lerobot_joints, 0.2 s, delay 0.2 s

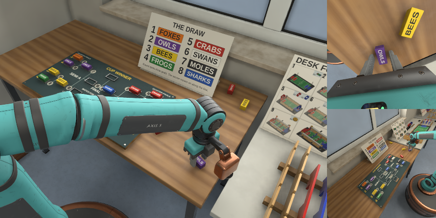R joints 17 -7 122 0 65 81, 528 -141 824, 0 0 -100, 99 -13 0, 42. Camera 108 -400 1556, 49 51 -71, 72 -69 0
{"j1.pos": 16.7, "j2.pos": -7.4, "j3.pos": 121.9, "j4.pos": -0.3, "j5.pos": 65.4, "j6.pos": 81.0, "grip.pos": 38}

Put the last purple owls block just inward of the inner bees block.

{"j1.pos": 16.6, "j2.pos": -7.4, "j3.pos": 121.9, "j4.pos": -0.3, "j5.pos": 65.4, "j6.pos": 81.1, "grip.pos": 0}
